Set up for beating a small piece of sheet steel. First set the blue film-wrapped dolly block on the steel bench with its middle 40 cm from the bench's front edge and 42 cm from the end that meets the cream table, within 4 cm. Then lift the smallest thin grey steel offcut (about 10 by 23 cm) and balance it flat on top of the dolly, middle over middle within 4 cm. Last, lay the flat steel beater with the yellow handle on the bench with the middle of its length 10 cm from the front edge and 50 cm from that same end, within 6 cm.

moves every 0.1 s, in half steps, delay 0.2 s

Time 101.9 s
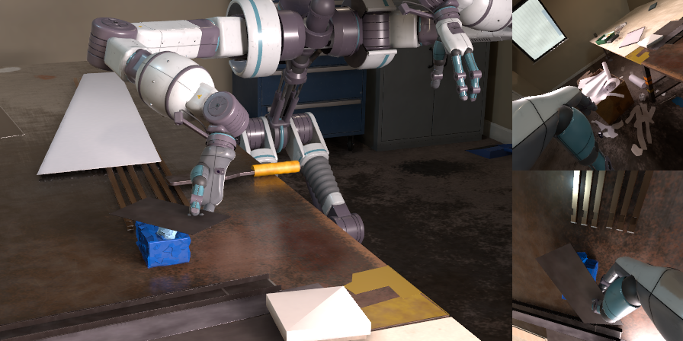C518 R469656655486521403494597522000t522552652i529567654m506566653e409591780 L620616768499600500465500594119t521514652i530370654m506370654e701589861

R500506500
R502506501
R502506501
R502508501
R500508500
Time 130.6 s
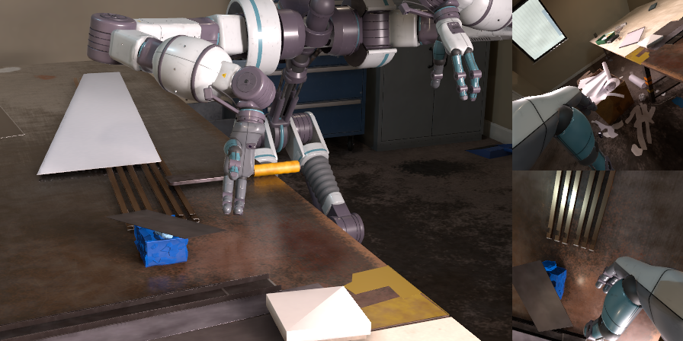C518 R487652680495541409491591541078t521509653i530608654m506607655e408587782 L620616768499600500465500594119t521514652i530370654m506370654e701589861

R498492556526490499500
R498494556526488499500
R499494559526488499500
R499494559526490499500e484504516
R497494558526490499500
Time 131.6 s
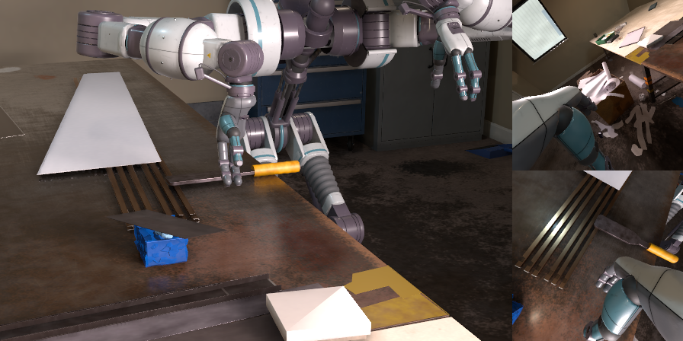C518 R487650713513577437481564574079t521508653i530608654m506608655e400586791 L620616768499600500465500594119t521514652i530370654m506370654e701589861

R492504567527494506500e495506504
R489506567527494506500
R488508569528496507500
R488506569527496509500
R489506567527496509500
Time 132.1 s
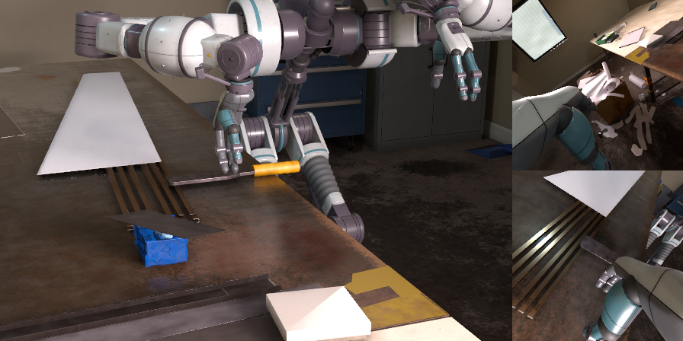C518 R485652732512590458474544586079t521508653i530608654m506608655e398587792 L620616768499600500465500594119t521514652i530370654m506370654e701589861

R488508569527496509500
R488508569527496509500
R488508569527498509500e497512501
R488510569527498509500
R487518566526496508500
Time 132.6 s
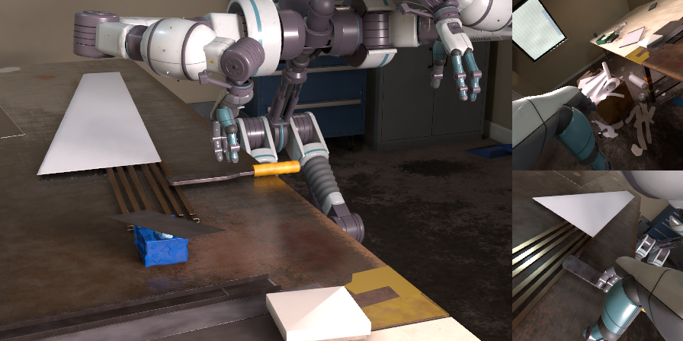C518 R481654751506598480468520593079t521508653i530608654m506608655e397588793 L620616768499600500465500594119t521514652i530370654m506370654e701589861

R489524560524496507500
R492530551519498506500
R493532540513500505500
R494528527508500502500
R495522518
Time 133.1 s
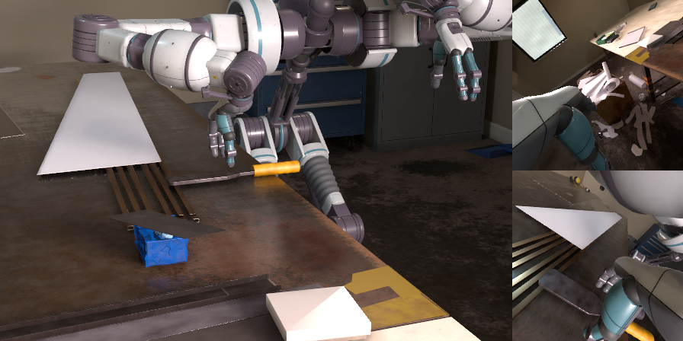C518 R479660767500600498465502594079t521508653i530608654m506608655e396590794 L620616768499600500465500594119t521514652i530370654m506370654e701589861

R498514508
hold
hold
hold
R500502500t500504500i499496500m500496500
R499506502t500506500i499497500m500499500
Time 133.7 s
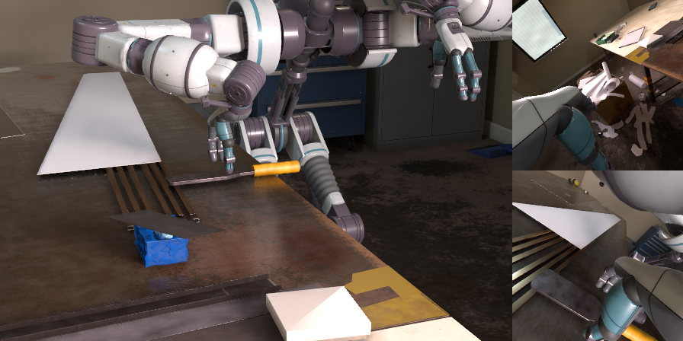C518 R478664769500600500465500594079t521508653i530608654m506608655e395591795 L620616768499600500465500594119t521514652i530370654m506370654e701589861

R499512502t501513500i500492501m500496500
R500516500t500501500i500499500m500498500
R498520499
R498522499502502501500
R498520499
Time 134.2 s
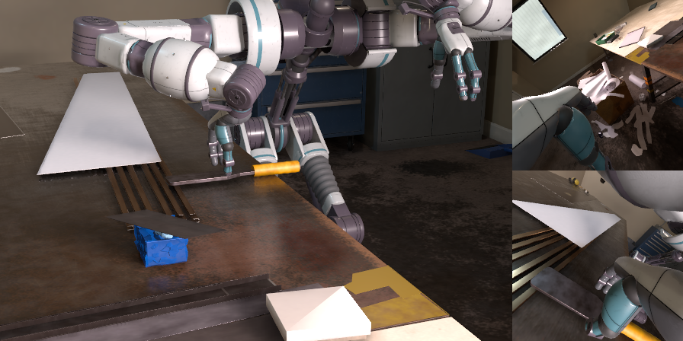C518 R478667769500600500465500594069t522514653i530604655m506604655e396592794 L620616768499600500465500594119t521514652i530370654m506370654e701589861

R500516500
R499512502
R499508502
hold
hold
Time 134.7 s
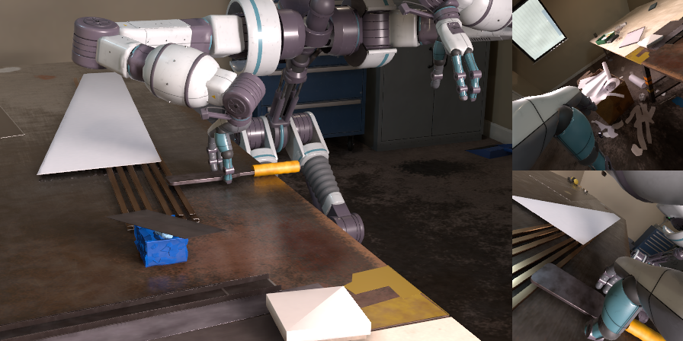C518 R477671769500600501466499594071t521512653i530605654m506604655e396592794 L620616768499600500465500594119t521514652i530370654m506370654e701589861

hold
Rt500503500i500496500m500496500
Rt500505500i500495500m500495500
Ri500495500m500495500
Rt500504500i500495500m500495500
Rt500504500i500495500m500495500
Rt500504500i500495500m500495500
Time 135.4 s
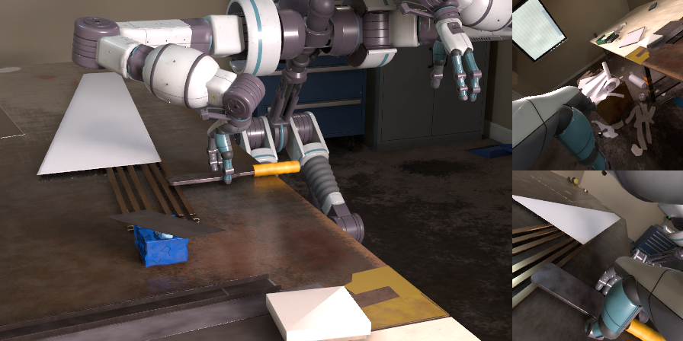C518 R477671769500600501466499594062t521516653i530600654m506599655e396592794 L620616768499600500465500594119t521514652i530370654m506370654e701589861

Rt500504500i500495500m500495500
Rt500504500i500495500m500495500
Rt500499500i500501500m500495500
Ri500501500m500495500
Rt500507499i500495499m500498499
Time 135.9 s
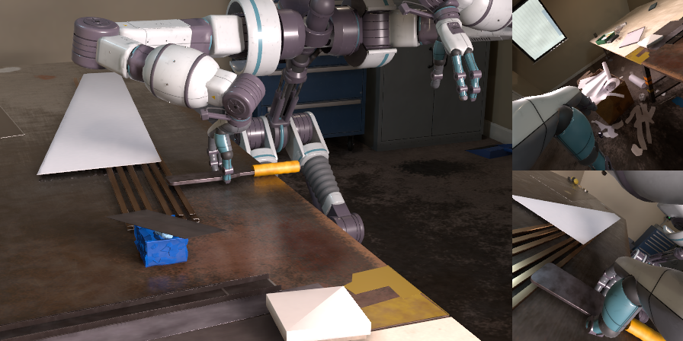C518 R477671769500600501466499594052t521520653i530594655m506591655e396592794 L620616768499600500465500594119t521514652i530370654m506370654e701589861

Rt501522497i500485498m500494498
Rt503535492i500477495m500489496
Rt503537490i500476495m500487496
Rt503538490i500475494m500486496
hold
hold
Ri499475494
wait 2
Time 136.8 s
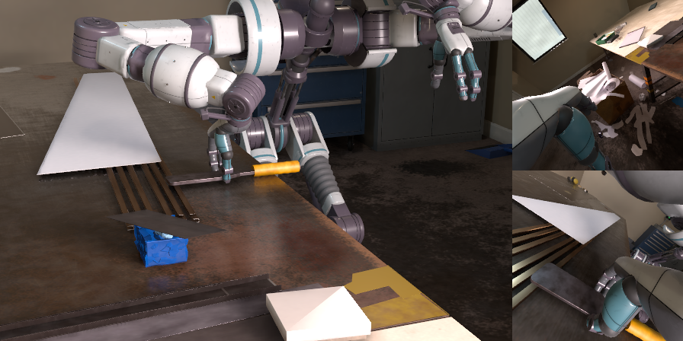C518 R477671769500600500466499594048t521523653i530592654m505590654e396592794 L620616768499600500465500594119t521514652i530370654m506370654e701589861

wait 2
R500498500
R501496498
R500492500
R500488500
R500482500
R500478500
R499478502
R502474501
R503476499
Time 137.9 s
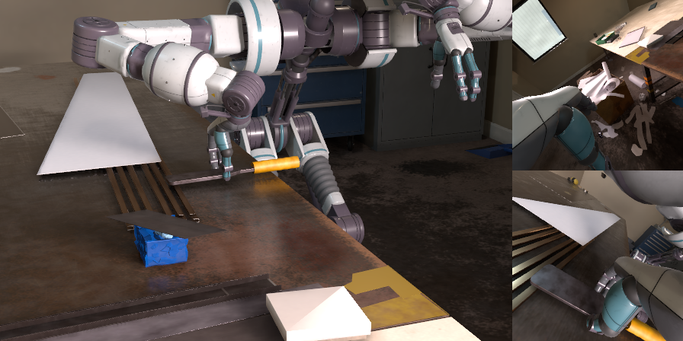C518 R477669769500600501466499594048t521523653i530592654m505589654e396592794 L620616768499600500465500594119t521514652i530370654m506370654e701589861

R503480499
R499486502e496506502
R499488502
hold
hold
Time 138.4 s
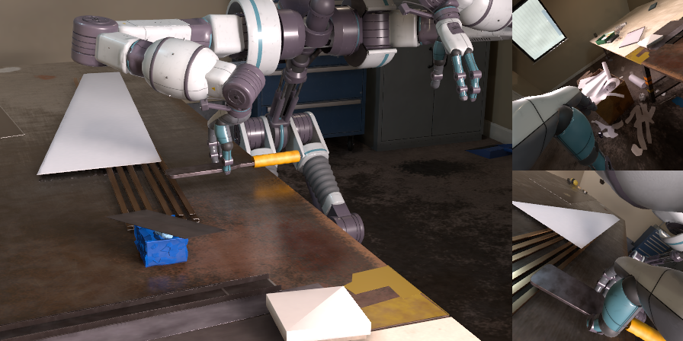C518 R477665769500600501466499594048t521523653i530592654m505589654e395592795 L620616768499600500465500594119t521514652i530370654m506370654e701589861

hold
R505494496500502500500
R508494491500506500500
R510492483500512500500
R513492477498516499500
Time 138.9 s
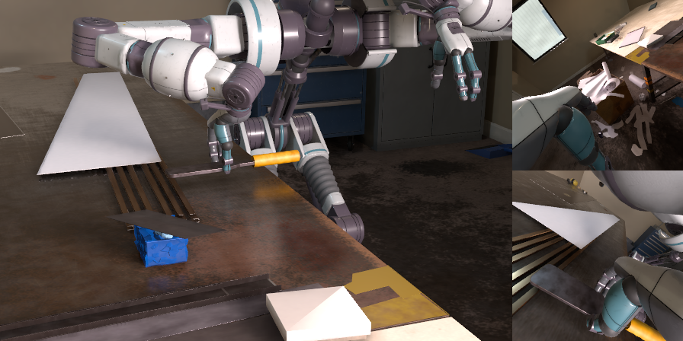C518 R478665769500600501467499594048t521523653i530592654m505589654e396592794 L620616768499600500465500594119t521514652i530370654m506370654e701589861

R517492470498518499500
R519490467500520500500
R520490465500522500500
R520492465498524499500
R520492465498522499500
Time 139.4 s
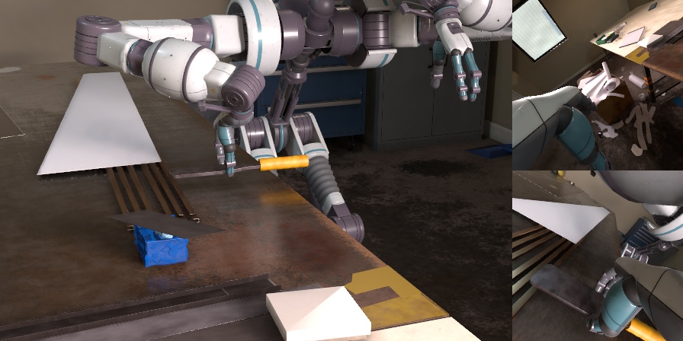C518 R482664761500600501483499599048t521523653i530592654m505589654e399590790 L620616768499600500465500594119t521514652i530370654m506370654e701589861

R520490465498522499500
R520490465499522502500
R520492465500522500500
R519492467498522499500e512504486
R517494466498522499500
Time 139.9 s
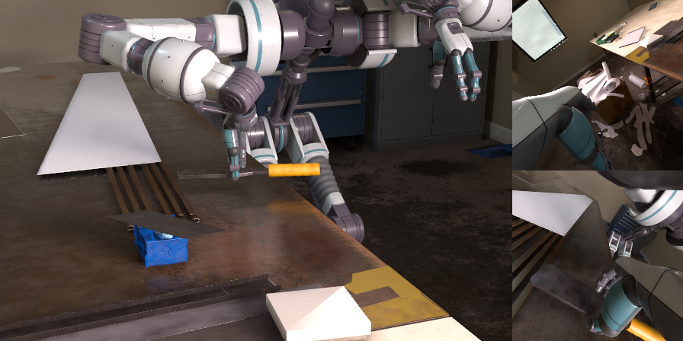C518 R487664752500600501504499600048t521522653i530592654m505589654e403588786 L620616768499600500465500594119t521514652i530370654m506370654e701589861

R517492466498522499500
R519492467498522499500
R519492467498522499500
R519494467498522499500
R519494467498522499500
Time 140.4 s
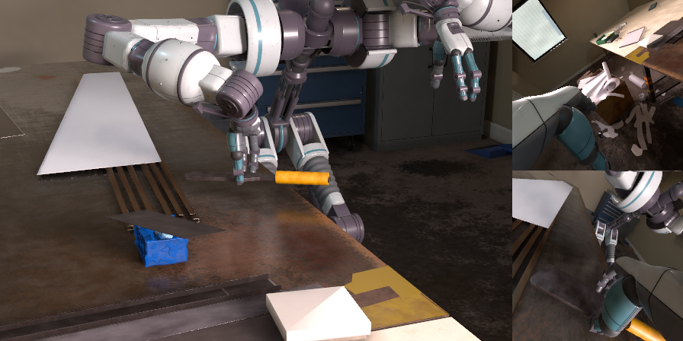C518 R492664742500600500525500597048t521523653i530592654m505589654e407588783 L620616768499600500465500594119t521514652i530370654m506370654e701589861

R520494465498522499500
R517492466500522500500
R517492466498522499500
R519494467498522499500
R519494467498522499500
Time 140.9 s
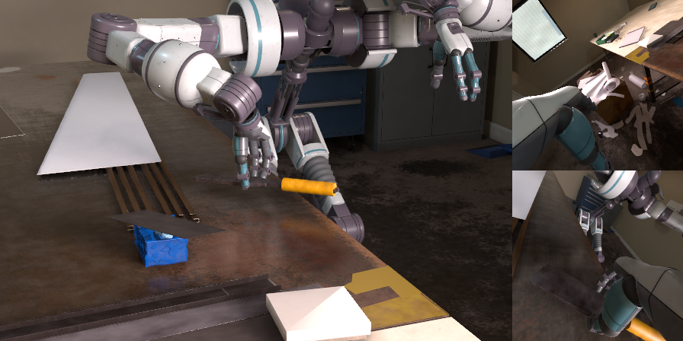C518 R497664733500600500544500590048t521522653i530592654m505589654e410587779 L620616768499600500465500594119t521514652i530370654m506370654e701589861

R520494465498522499500
R518494464498522499500
R519494467498522499500
R518492469498522499500e507504492
R517492470498522499500
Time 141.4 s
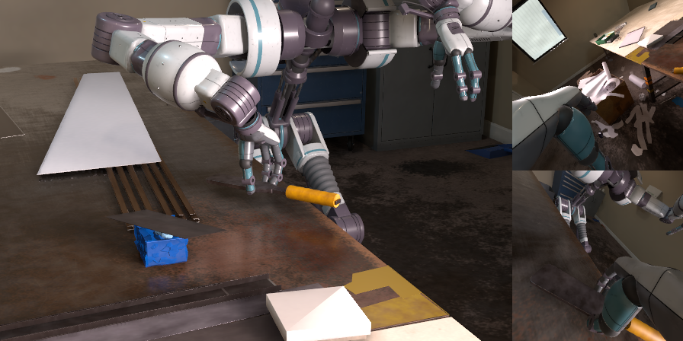C518 R502664723501600500562500579048t521522653i530592654m505589654e414587776 L620616768499600500465500594119t521514652i530370654m506370654e701589861

R518492469498522499500
R519492467497522498500
R519494467497522498500
R518494469498522499500
R518492469498522499500
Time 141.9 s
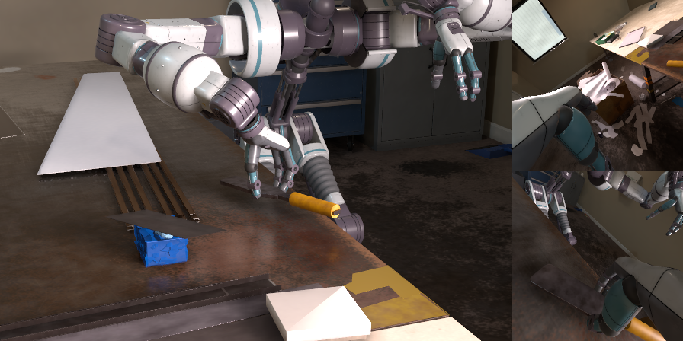C518 R507664714501600498577500564048t521522653i530592654m505589654e416587774 L620616768499600500465500594119t521514652i530370654m506370654e701589861

R518492469498522499500
R518492469498522499500
R518494469498522499500
R518498469498520499500
R515506474498516499500
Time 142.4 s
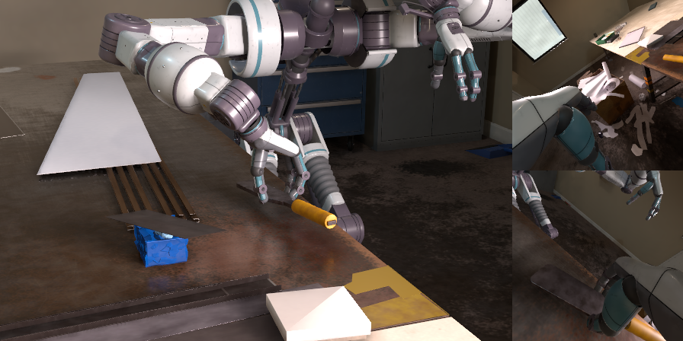C518 R512664705501600498588500547048t521522653i530592654m505589654e419587772 L620616768499600500465500594119t521514652i530370654m506370654e701589861

R510512478498514499500
R506512485498510499500
R505508491498506499500
R504502498
hold
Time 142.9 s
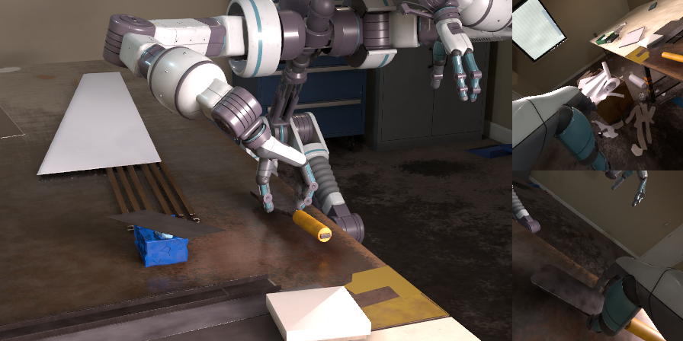C518 R515668699501600497594500535048t521522653i530592654m505589654e422588770 L620616768499600500465500594119t521514652i530370654m506370654e701589861

hold
Rt504538489m501488497
hold
hold
R501490503
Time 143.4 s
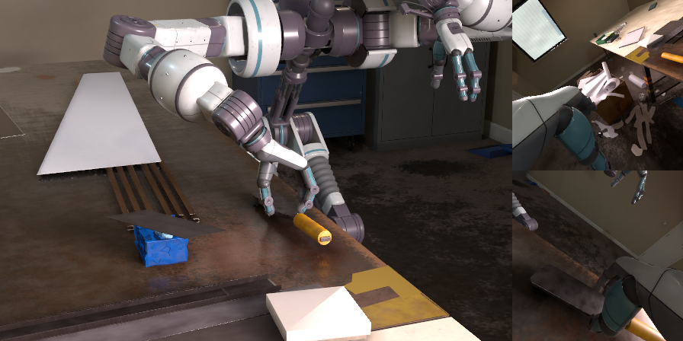C518 R515669699501600497594500535048t521523653i530592655m506590655e422588770 L620616768499600500465500594119t521514652i530370654m506370654e701589861

hold
hold
hold
hold
R499494502
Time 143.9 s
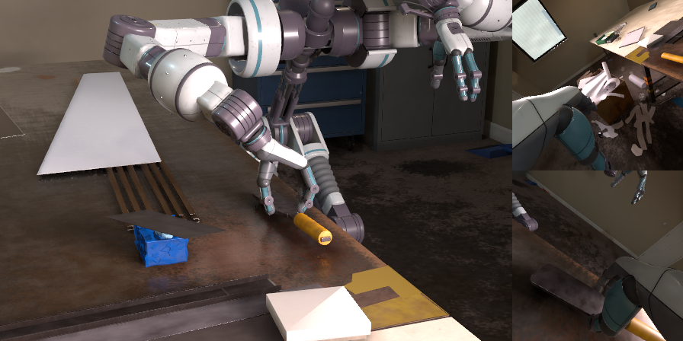C518 R515669699501600497594500535048t521523653i530592655m506590655e422588770 L620616768499600500465500594119t521514652i530370654m506370654e701589861

hold
R499498502
R499500502
R500500500
R500500500
